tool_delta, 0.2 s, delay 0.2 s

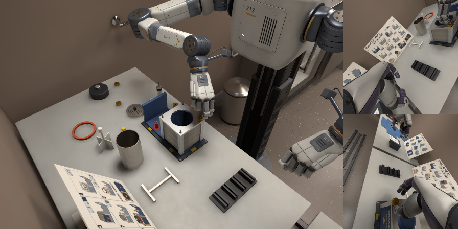R 95 617 627, -3 100 -2, 17 -2 -98, 36, tips 15 21 125, 24 72 125, 7 73 125, -10 40 66, -22 39 60. L 315 580 359, 0 100 0, 97 0 25, 20, tips 17 -23 106, 17 -72 108, 6 -44 74, -10 -40 66, -22 -39 59. Base. Camera 1678, -2 71 70, 100 3 0

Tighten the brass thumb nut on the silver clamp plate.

R495502511501504500499t500499500m500500500r500500500l500500500 L500500500500500500499t500500501i500500500m500501500r500500500l500500500 B500500500
